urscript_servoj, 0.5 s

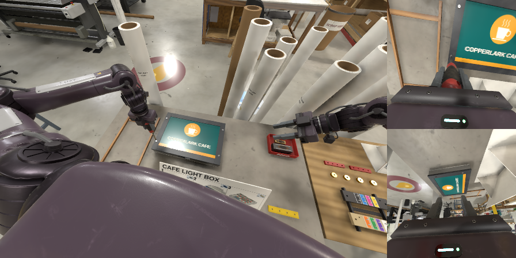R joints 81 58 -87 86 -65 36 30, 517 -185 1176, -6 70 -71, -100 -8 1, 47. L joints 47 83 -58 116 -82 -9 -46, 366 376 1091, 0 0 -100, 22 -97 0, 33. Torso joints 944. Base. Head 23 57. Camera 121 28 1641, 49 21 -84, 39 -92 0
servoj([1.4180, 1.0084, -1.5113, 1.5080, -1.1359, 0.6336, 0.5228]) # right
rq_move(147) # right
servoj([0.8280, 1.4427, -1.0168, 2.0244, -1.4391, -0.1615, -0.8008]) # left
rq_move(179) # left
set_torso([0.944])
set_base([0.000, 0.000, 0.0000])
set_head([0.3990, 0.9993])

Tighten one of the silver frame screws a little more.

servoj([0.7902, 1.4374, -0.9698, 2.0135, -1.4489, -0.1598, 0.2431]) # left
rq_move(254) # left
set_base([0.000, 0.000, 0.0001])
